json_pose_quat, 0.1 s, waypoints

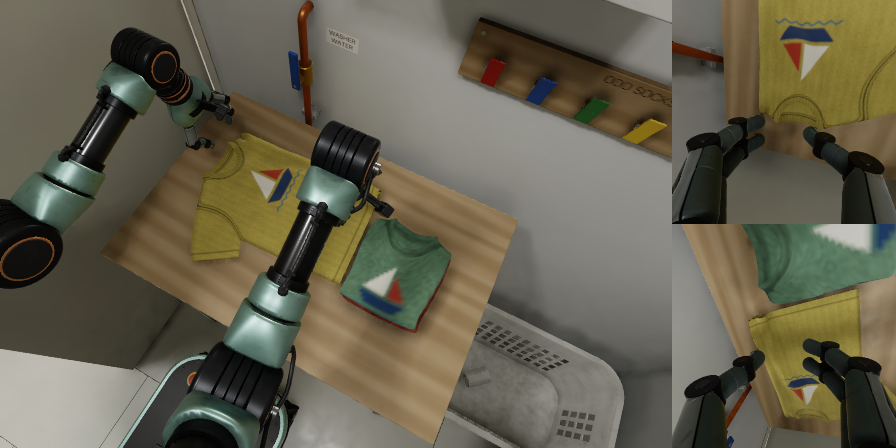R 606 -154 955, 25 4 -97, -96 17 -24, 41, tips 0 -30 146, 12 28 147, -12 28 147. L 626 162 934, 25 -6 -97, -97 -4 -25, 41, tips 0 30 146, 12 -29 147, -12 -29 147. Base. Camera 288 -278 1608, 36 17 -91, 47 -88 2
{"right": {"position": [0.606, -0.154, 0.955], "rotation": [0.111, -0.641, 0.757, -0.065], "gripper": 0.041, "thumb": [0.000, -0.030, 0.146], "index": [0.012, 0.028, 0.147], "middle": [-0.012, 0.028, 0.147]}, "left": {"position": [0.626, 0.162, 0.934], "rotation": [0.066, -0.713, 0.690, -0.110], "gripper": 0.041, "thumb": [0.000, 0.030, 0.146], "index": [0.012, -0.029, 0.147], "middle": [-0.012, -0.029, 0.147]}, "base": [0.000, 0.000, 0.000]}

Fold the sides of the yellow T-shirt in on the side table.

{"right": {"position": [0.610, -0.154, 0.952], "rotation": [0.109, -0.641, 0.757, -0.064], "thumb": [0.000, -0.029, 0.146]}, "left": {"position": [0.630, 0.162, 0.932], "rotation": [0.064, -0.713, 0.690, -0.109], "thumb": [0.000, 0.029, 0.146], "index": [0.012, -0.028, 0.147]}}
